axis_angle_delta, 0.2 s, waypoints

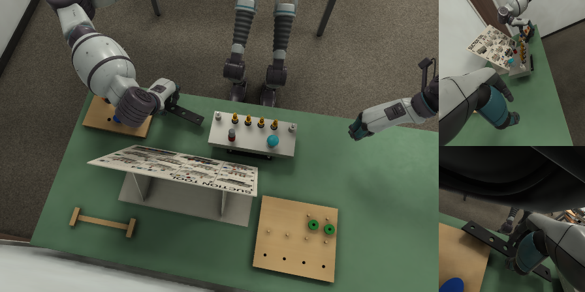R 596 -263 848, -4 1 -100, -96 26 4, 27, tips 22 35 153, 33 82 155, 9 82 154. L 629 352 942, 0 0 -100, -43 90 0, 17, tips 21 -32 153, 23 -84 155, 8 -55 93. Base. Camera 1052 36 1772, -35 -10 -93, -19 98 -3

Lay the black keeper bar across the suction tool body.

right position: 0.0 0.0 0.5; rotation: 0.70 0.02 0.71 0.3; gripper: 1.3; thumb: 0.1 1.0 -0.2; index: -0.1 -0.6 -0.1; middle: 0.0 -0.5 -0.2
left position: 0.0 0.0 0.0; gripper: 1.7; thumb: 0.0 0.0 0.0; index: 0.0 0.0 0.0; middle: 0.0 0.0 -0.1
base: 0.0 0.0 0.0
